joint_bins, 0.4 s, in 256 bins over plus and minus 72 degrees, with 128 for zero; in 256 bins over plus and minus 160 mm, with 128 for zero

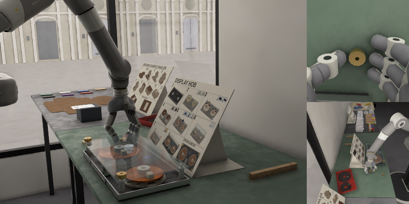R joints -21 53 -12 102 13 32 -7, 585 104 874, 0 0 -100, 99 -11 0, 36, tips 0 -31 175, 30 28 178, 0 29 178, -30 28 178. Torso joints 897. Base. Camera -5 -1200 1292, 49 85 -19, 86 -50 -4

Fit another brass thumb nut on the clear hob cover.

128 128 128 128 128 128 128 14 128 134 127 128 124 127 128 122 128 128 123 128 128 128 128 128
